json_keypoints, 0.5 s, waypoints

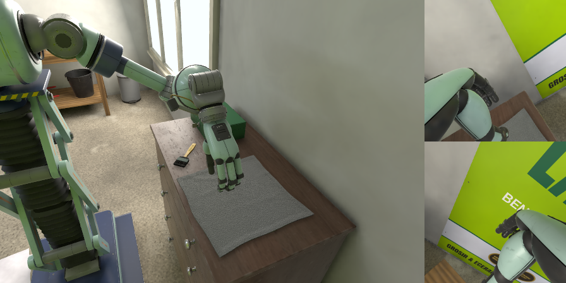R 445 87 506, 0 0 -100, 100 0 0, 96, tips 15 -12 123, 21 106 124, 4 106 125, -13 107 122. L 473 503 204, -1 0 -100, -100 -4 1, 46, tips 15 -18 124, 21 -78 125, 4 -79 125, -12 -78 122. Camera 861 319 609, -75 33 -57, 39 92 2
{"right": {"points": [445.0, 86.8, 625.9, 387.1, 86.7, 505.8, 503.1, 86.5, 506.0], "thumb": [14.9, -12.0, 123.1], "index": [21.1, 105.6, 124.2], "middle": [3.9, 106.3, 125.3], "ring": [-12.6, 106.7, 121.6]}, "left": {"points": [473.8, 503.4, 323.9, 439.7, 502.1, 204.2, 505.3, 504.6, 203.5], "thumb": [15.1, -18.1, 124.0], "index": [20.9, -78.3, 125.0], "middle": [4.1, -79.2, 124.8], "ring": [-12.4, -78.2, 121.6]}}

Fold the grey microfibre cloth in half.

{"right": {"points": [445.0, 86.7, 626.2, 387.1, 86.6, 506.1, 503.1, 86.5, 506.2]}, "left": {"points": [533.9, 495.8, 160.7, 501.7, 494.2, 40.8, 564.9, 497.8, 40.5], "thumb": [15.2, -17.5, 123.8], "index": [20.9, -75.3, 125.3], "middle": [4.1, -75.9, 124.8], "ring": [-12.4, -76.0, 121.6]}}
